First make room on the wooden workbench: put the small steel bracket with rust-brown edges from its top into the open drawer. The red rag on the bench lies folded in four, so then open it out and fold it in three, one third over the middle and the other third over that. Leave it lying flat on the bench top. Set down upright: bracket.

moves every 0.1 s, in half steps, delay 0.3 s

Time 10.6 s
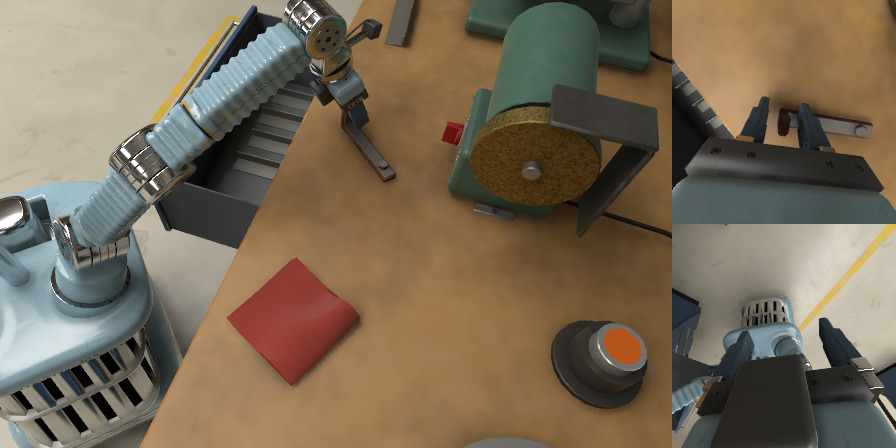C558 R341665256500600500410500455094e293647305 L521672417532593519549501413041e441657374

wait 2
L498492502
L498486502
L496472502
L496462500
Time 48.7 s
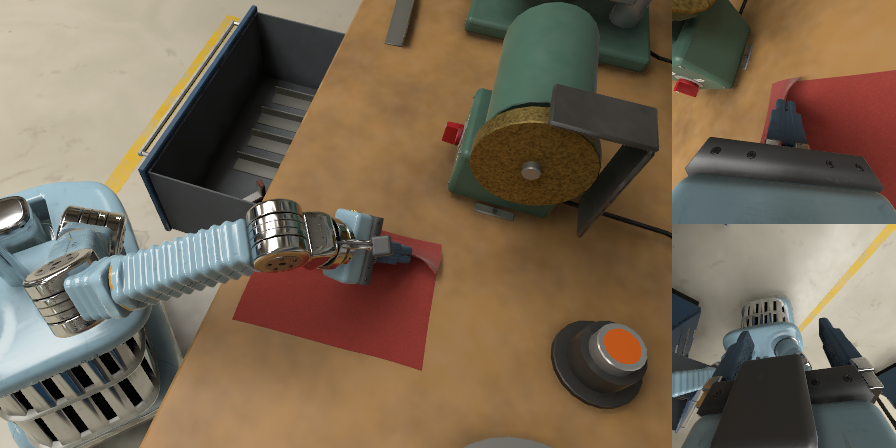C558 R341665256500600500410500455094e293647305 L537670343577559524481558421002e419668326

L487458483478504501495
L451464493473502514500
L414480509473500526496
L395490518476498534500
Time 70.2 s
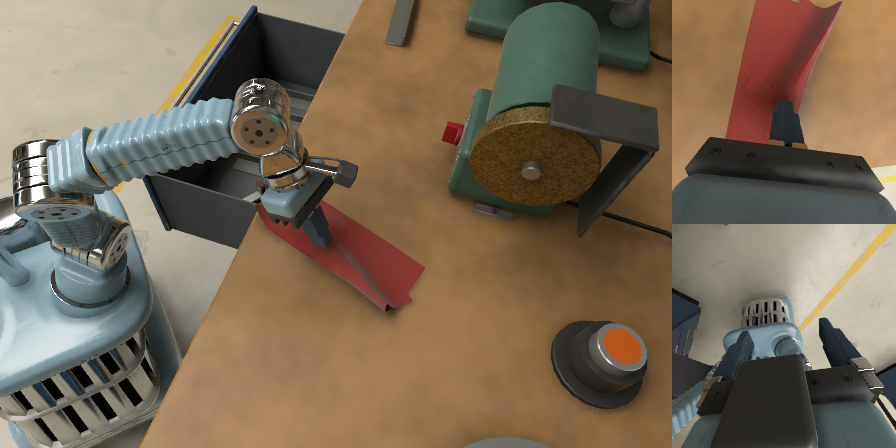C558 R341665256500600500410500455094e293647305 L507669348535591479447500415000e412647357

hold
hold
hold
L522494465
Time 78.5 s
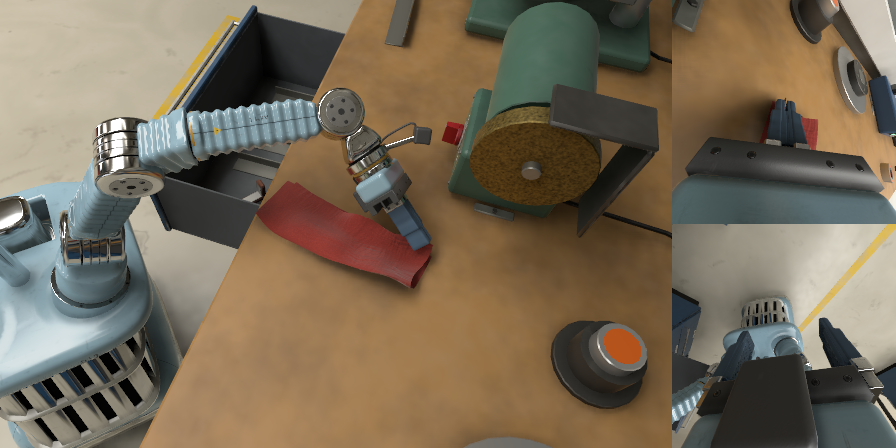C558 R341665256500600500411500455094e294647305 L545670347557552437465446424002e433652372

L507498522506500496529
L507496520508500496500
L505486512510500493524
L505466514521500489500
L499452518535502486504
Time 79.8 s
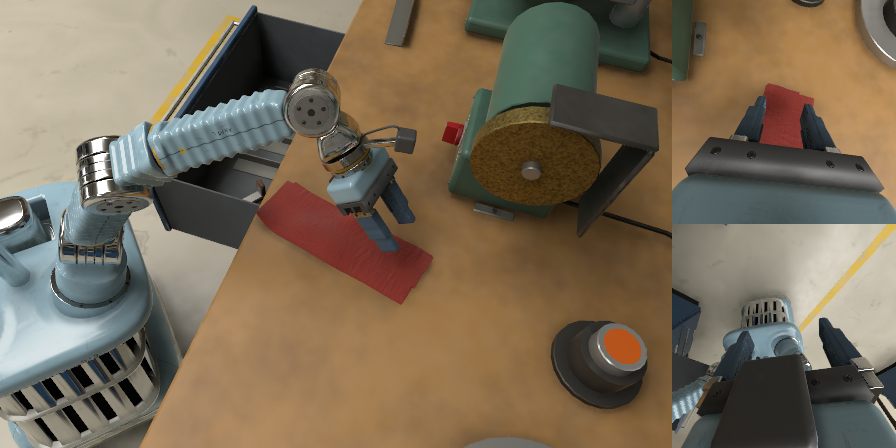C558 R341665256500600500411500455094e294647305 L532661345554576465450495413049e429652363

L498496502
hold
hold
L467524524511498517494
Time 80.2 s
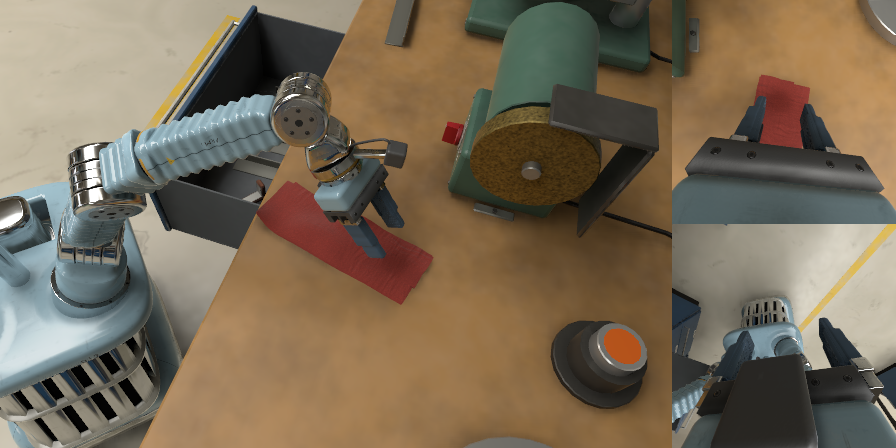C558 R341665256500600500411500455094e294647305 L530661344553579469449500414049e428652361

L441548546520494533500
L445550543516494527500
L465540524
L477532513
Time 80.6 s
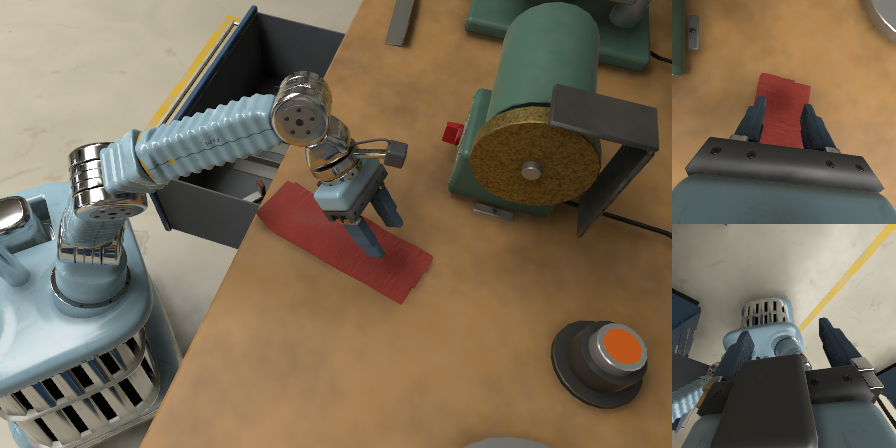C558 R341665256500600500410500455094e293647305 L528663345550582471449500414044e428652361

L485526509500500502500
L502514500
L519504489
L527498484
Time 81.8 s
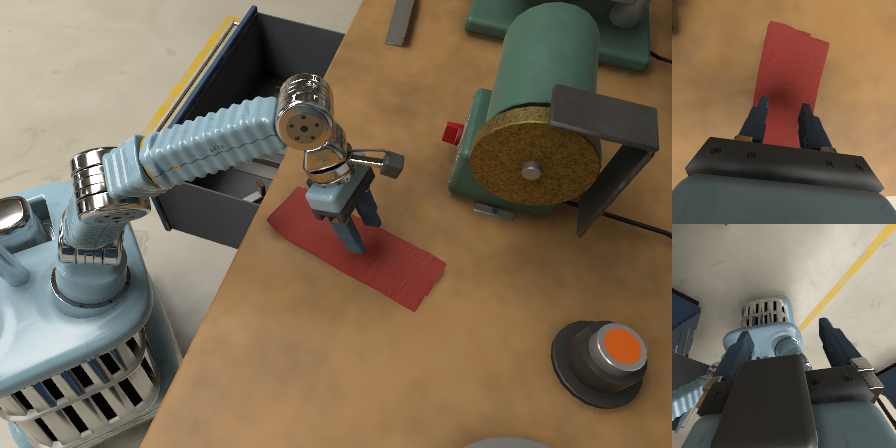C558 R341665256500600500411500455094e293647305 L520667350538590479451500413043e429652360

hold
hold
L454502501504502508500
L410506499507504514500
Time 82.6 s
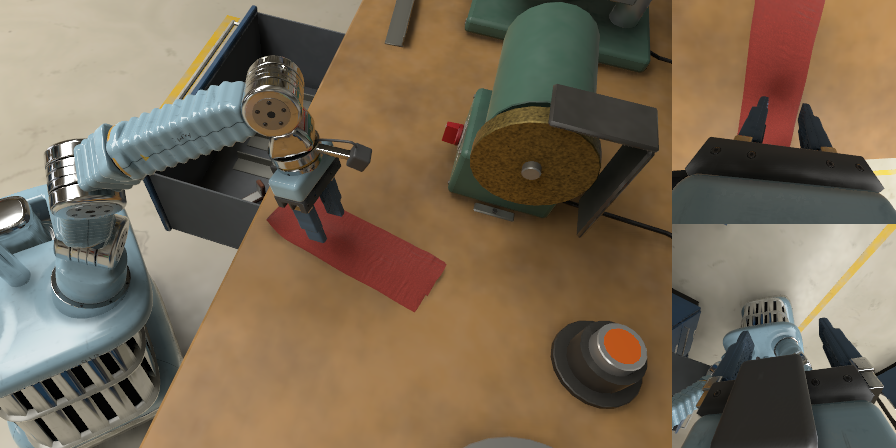C558 R341665256500600500410500455094e294647305 L505664351528595484450500413043e419648359

L452530503
L472534502
L484530503
L488518501500500500507
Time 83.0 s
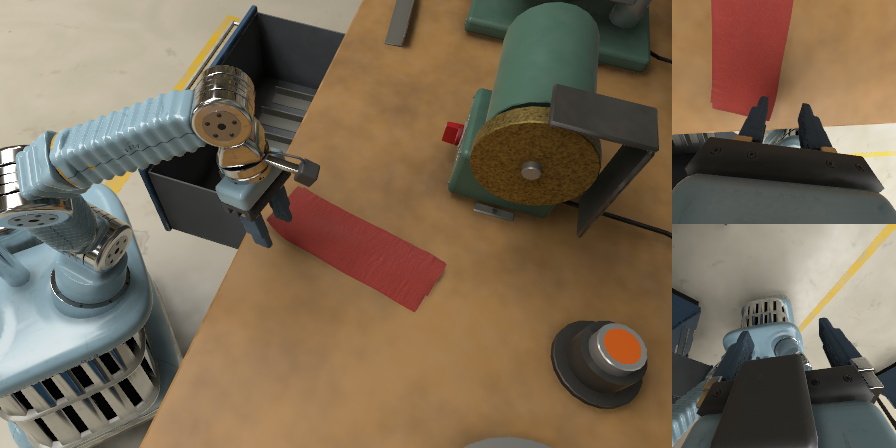C558 R341665256500600500411500455094e294647305 L486668351519598489449500414043e404647354

L492488500
L496460498500500500511
L500444500
L500446500
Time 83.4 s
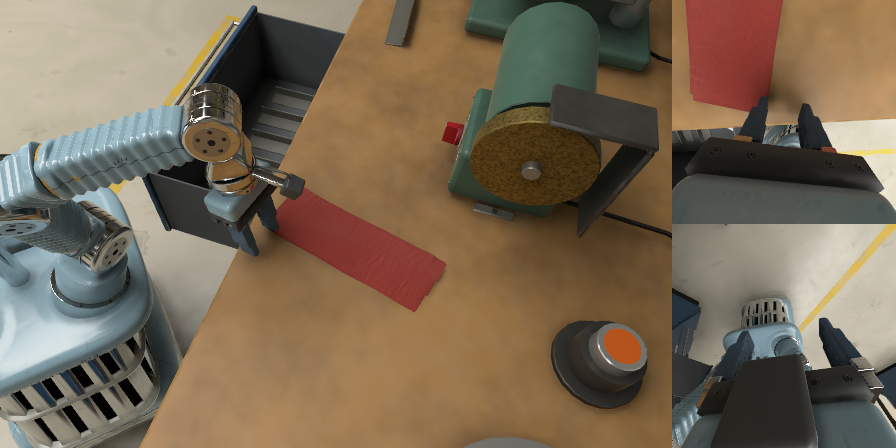C558 R341665256500600500411500455094e294647305 L482674351518598489448500414046e398647350

L500464500
L498486500
hold
hold
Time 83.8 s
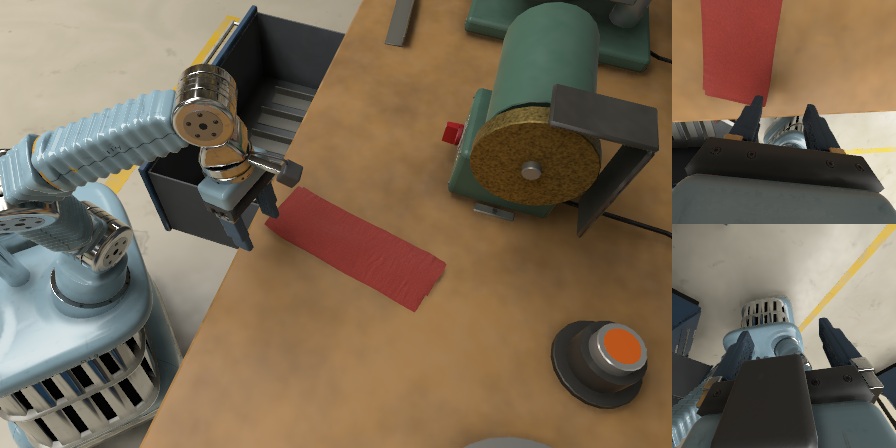C558 R341665256500600500410500455094e294647305 L482665351518598490448500414057e402646353

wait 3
L500498502
hold
hold
L500496502
hold
hold
L495460476493500488519
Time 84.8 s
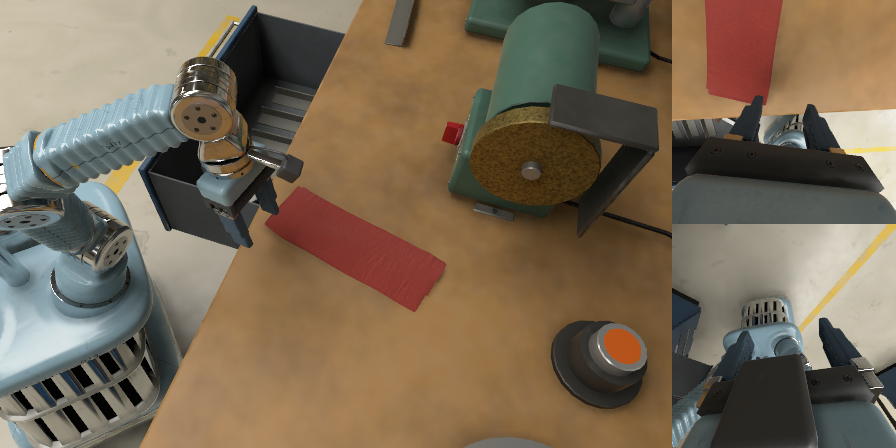C558 R341665256500600500411500455094e294647305 L482664351518598489448500414057e402646353

L489424451487500477537
L484404439482500471500
L487410445482500473500
L492440462489500483500
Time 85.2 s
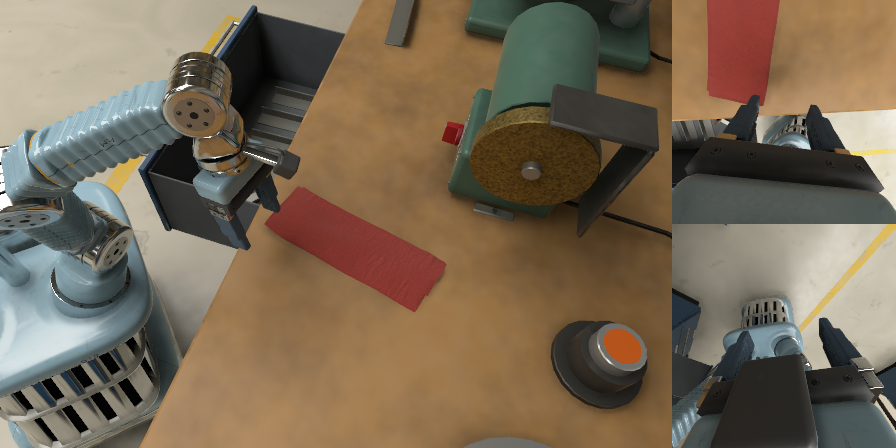C558 R341665256500600500411500455094e294647305 L482659347523596487448500414072e402646354

L497474486496500492500
hold
hold
hold
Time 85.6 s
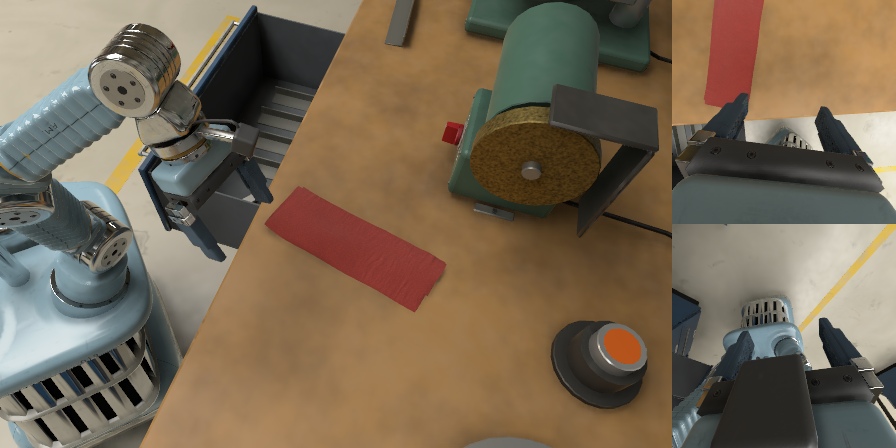C558 R341665256500600500411500455094e294647305 L479645338537590478449500414094e399646354

hold
hold
hold
hold
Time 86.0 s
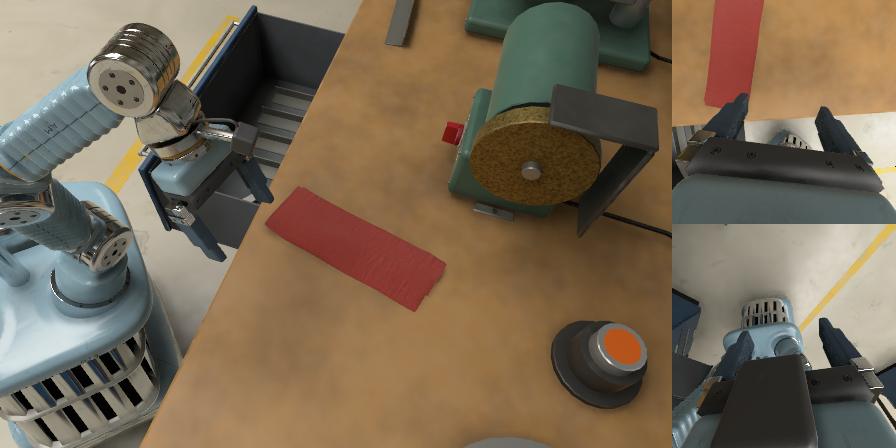C558 R341665256500600500410500455094e294647305 L480645338537590478448500414094e399646354

hold
hold
hold
hold
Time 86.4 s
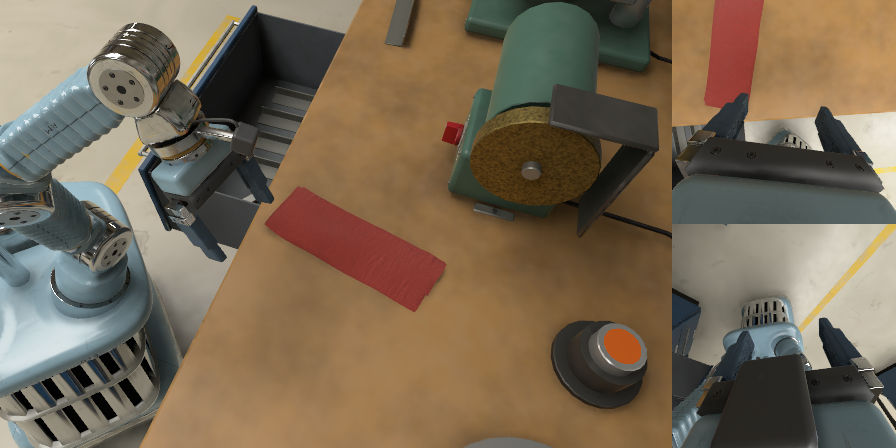C558 R341665256500600500410500455094e294647305 L480645338537590478448500414094e399646354

done
